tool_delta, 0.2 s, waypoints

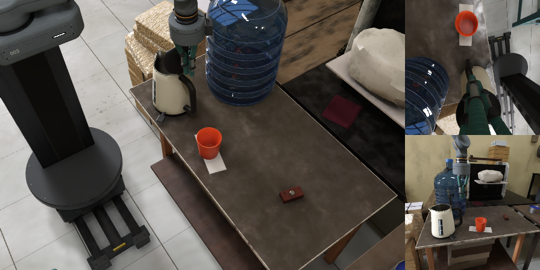R -39 872 906, 2 100 1, -45 2 -89, 6. Base. Camera 1138, 0 80 60, 100 0 0

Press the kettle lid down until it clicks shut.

R484488495499499499502
